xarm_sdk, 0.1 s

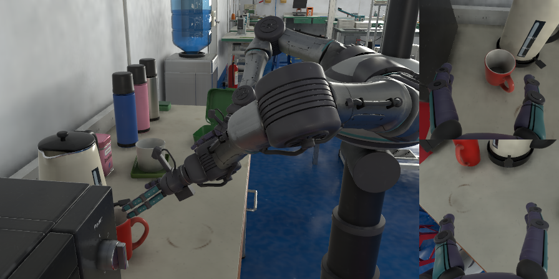R 363 -69 145, 54 49 -68, 67 -74 -1, 83, tips 0 -50 96, 8 49 97, -8 50 97. L 447 198 166, 85 -4 -52, -6 -100 -2, 83, tips 0 50 96, 8 -49 97, -8 -49 97. Camera 237 783 515, 13 -92 -36, -99 -14 0
right.set_servo_cartesian([362.6, -68.6, 144.5, -179.1, -47.0, 41.2])
right.set_gripper_position(850)
right.move_thumb(0.0, -49.9, 96.2)
right.move_index(7.6, 49.2, 97.0)
right.move_middle(-7.6, 49.6, 96.5)
left.set_servo_cartesian([447.2, 198.3, 166.3, -177.3, -58.3, -5.7])
left.set_gripper_position(850)
left.move_thumb(0.0, 50.0, 96.0)
left.move_index(7.6, -49.3, 96.7)
left.move_middle(-7.6, -49.3, 96.7)

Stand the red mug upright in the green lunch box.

right.set_servo_cartesian([362.0, -69.7, 144.2, -179.0, -46.8, 41.2])
right.move_thumb(0.0, -49.6, 95.4)
right.move_index(7.6, 48.8, 96.3)
right.move_middle(-7.6, 49.7, 96.5)
left.set_servo_cartesian([469.6, 175.1, 144.5, -179.7, -54.5, -2.7])
